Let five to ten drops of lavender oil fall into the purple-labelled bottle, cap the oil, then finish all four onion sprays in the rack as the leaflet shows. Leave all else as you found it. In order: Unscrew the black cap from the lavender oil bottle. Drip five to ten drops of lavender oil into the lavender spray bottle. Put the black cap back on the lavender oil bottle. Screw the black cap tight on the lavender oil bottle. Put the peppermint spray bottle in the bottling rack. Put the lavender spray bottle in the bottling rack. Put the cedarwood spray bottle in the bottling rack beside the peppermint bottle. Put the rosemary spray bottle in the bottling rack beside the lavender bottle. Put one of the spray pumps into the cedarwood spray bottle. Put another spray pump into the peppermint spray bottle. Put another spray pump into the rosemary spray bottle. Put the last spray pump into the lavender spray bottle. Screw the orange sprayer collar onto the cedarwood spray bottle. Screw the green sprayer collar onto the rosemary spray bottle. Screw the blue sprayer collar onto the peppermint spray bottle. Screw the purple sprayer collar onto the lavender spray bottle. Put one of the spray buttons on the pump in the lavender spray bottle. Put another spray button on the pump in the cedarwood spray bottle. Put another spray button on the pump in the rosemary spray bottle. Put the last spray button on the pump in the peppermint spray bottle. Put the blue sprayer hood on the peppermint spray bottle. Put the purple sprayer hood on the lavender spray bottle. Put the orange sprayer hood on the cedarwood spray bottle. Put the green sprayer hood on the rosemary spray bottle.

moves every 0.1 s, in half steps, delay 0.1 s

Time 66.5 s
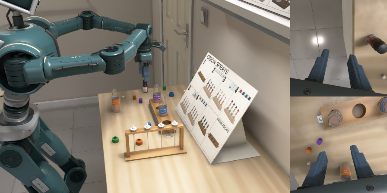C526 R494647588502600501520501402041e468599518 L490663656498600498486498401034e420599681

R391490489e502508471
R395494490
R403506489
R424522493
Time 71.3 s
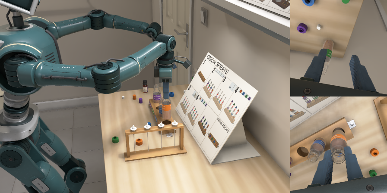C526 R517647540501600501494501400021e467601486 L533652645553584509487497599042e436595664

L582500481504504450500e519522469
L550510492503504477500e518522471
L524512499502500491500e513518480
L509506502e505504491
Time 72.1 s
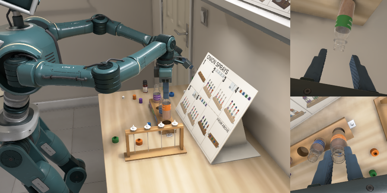C526 R517648540501600501494501400021e467601486 L551653641581557511487499599042e440600658

R499528502
R500534500
R500528500
R500526500
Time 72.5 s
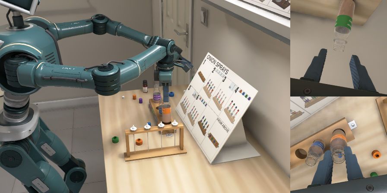C526 R517652541501600501494501400021e467603486 L551652641581557511487499599042e440599658

R500526500
R500528500
R498526499
hold
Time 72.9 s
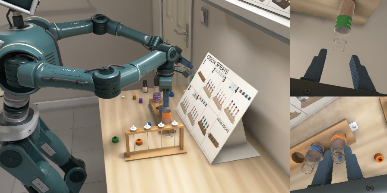C526 R517658541501600500494501400021e466606486 L551652641581557511487499599042e440599658

R500504500
hold
R500500500
R500500500500500500514 L502500501
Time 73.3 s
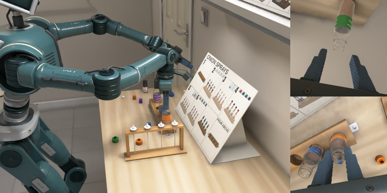C526 R517660540502600500494501400021e466607486 L551652641581557511487499599042e440599658

R498500499500500500513 L509506502
R500496500 L517514501
R501484498 L526522503
R501470498 L530524504
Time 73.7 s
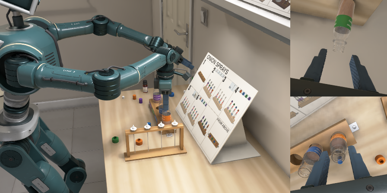C526 R517659540502600500494501400034e466607486 L553654642581558511487499599042e441601656

R498466499 L527520504
R498468499 L523514500
R500480497 L516510500
R501492498 L508506499500500500460
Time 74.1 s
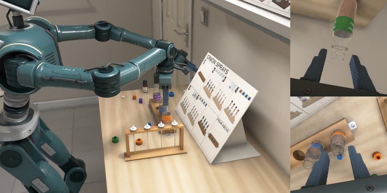C526 R517653540502600501494501400034e466604485 L559658642581558511487499599042e444607648

L504502501500500500460
L502500501500500500462
hold
hold
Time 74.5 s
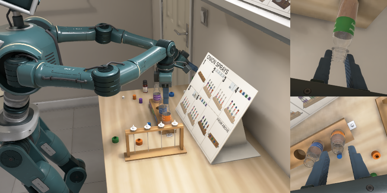C526 R517652540501600501494501400034e466603485 L560659642581558511487499599022e445608646

hold
R500500497500500500493 L500496500
R501494486500502500500 L501482498503502500500
R503486467500506500500 L499464494508506499500
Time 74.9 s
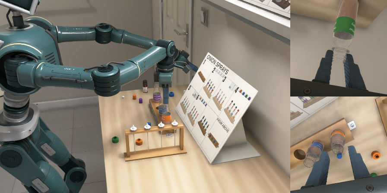C526 R517652540501600500494501400028e466603485 L560659642581558511488498599021e445607646

R508474442500510500500 L491450473524518502500
R511468422500514500500 L484450446542530505500
R514464409500516500500 L480460420553540507500
R513464403500518500500 L475476403559544506500
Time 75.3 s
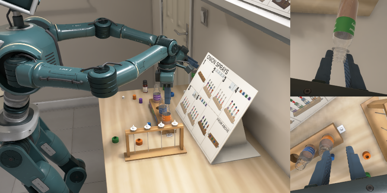C526 R518647529502600500487501401027e464601478 L558650637581557511500482598021e445601648

R513464403500520500500 L469484398562546506500
R511468409500518500500 L463486399561548507500
R510484423500516500500 L458486402547560515500e500454484
R507500444500512500500 L451488407531568522500
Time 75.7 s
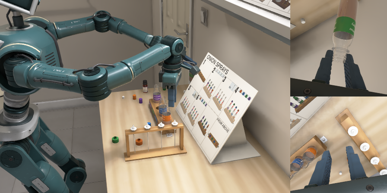C526 R521640509502600501474501403027e459599469 L553645617582557509531443576021e446592644

R503518467499508502500 L447488419510570526500
R503528487 L442488423494568526500
R500528497 L432488425478564531500
R500514500 L417488421463562537500
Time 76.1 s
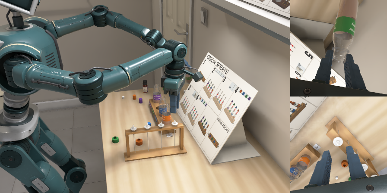C526 R522643501501600500468501405027e457600465 L542642599569570479570444544021e444587647

L406484422453560542500
L399480427451558543500
L402484434452554541500
L411494444457546538500
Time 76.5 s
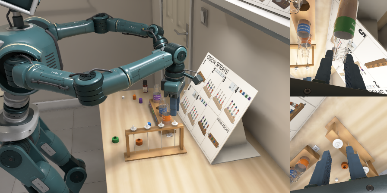C526 R522645501501600500468501405027e457600465 L525640583530571436595477519021e443599652

L434510460469534529500
L465526480485518516500
L488528493493506505500
hold
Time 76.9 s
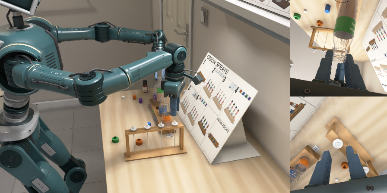C526 R522645501501600500468501405027e457600465 L511642574498558419600498496021e444608648

L502504501499500502500
hold
hold
hold
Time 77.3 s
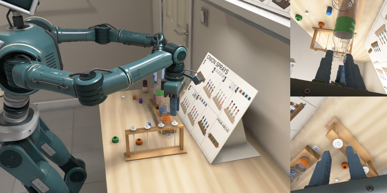C526 R522644501501600500468501405027e457600465 L511644574497557418600499496021e444610648

L500516500
L501532498
L502538497
L502534497
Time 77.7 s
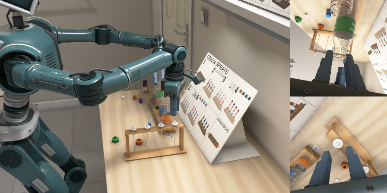C526 R521644501501600500468501405027e457600465 L511647574497557418600499496021e444612647

L500530500
L500528503
L500528503
L499526502
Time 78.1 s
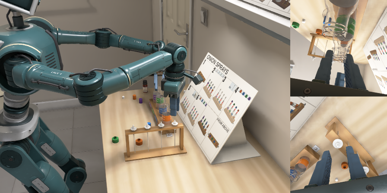C526 R522644501501600500468501405027e457600465 L512654574497557418600499496021e444615646

L499516502
hold
L500502500
hold
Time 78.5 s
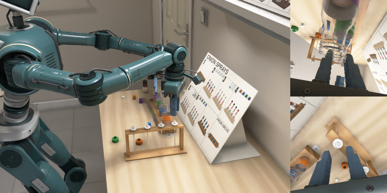C526 R521644501501600500468501405027e457600465 L511657574497557418600498496021e444617645

hold
hold
hold
R500512500 L500502500500500500515
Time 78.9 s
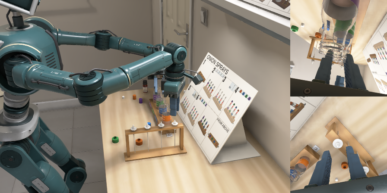C526 R521644501501600500468501405027e457600465 L511657574497557418600499496021e444617645

R502524501 L500498500500500500513
R502536501 L500486500
R500540503 L500470500
R499538502 L498464499
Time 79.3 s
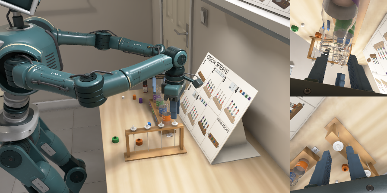C526 R522649501501600500468501405027e457602465 L511656574497557418600499496034e444617646

R499528502 L498466499
R500518500 L500478500
R500510500 L500492500
hold
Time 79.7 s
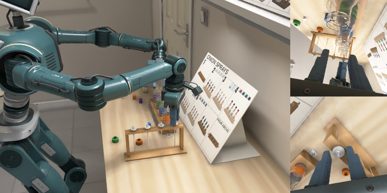C526 R521655501501600500468500405027e457605465 L511650574497557418600498496034e444613647

hold
R500500500498500499473
hold
hold
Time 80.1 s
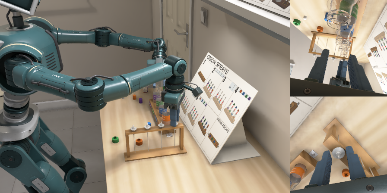C526 R522656501501600500468500405022e457605465 L511650574497557418600498496034e444613647

hold
hold
hold
R500496500
